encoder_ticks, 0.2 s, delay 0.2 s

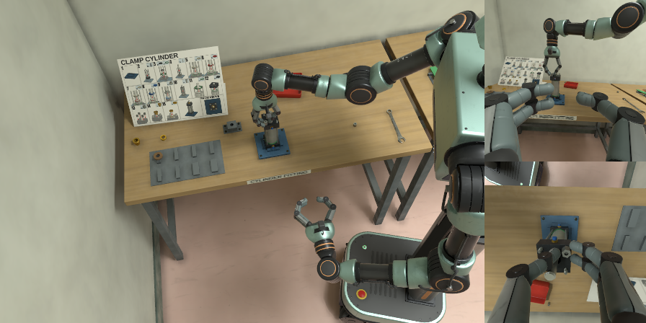R joints 43 -2 53 -2 -96 -24, 629 -224 1043, 0 -1 -100, 91 42 0, 14, tips 0 -16 146, 12 15 147, -12 15 147. L joints -11 11 84 114 -73 -20, 422 95 1080, 37 -92 11, -93 -37 0, 29, tips 0 24 129, 12 -23 131, -12 -23 131. Torso joints 943. Base. Camera 395 754 2317, 19 -52 -84, -97 -21 -9
2533,2029,2652,2027,960,1776,14,0,-16,146,12,15,147,-12,15,147,1925,2172,2999,3340,1223,1819,29,0,24,129,12,-23,131,-12,-23,131,943,0,0,2048

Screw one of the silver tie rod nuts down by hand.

2532,2029,2655,2027,958,1776,3,0,-11,146,12,10,147,-12,9,147,1925,2172,3000,3340,1223,1819,29,0,24,129,12,-22,131,-12,-23,130,943,0,0,2048
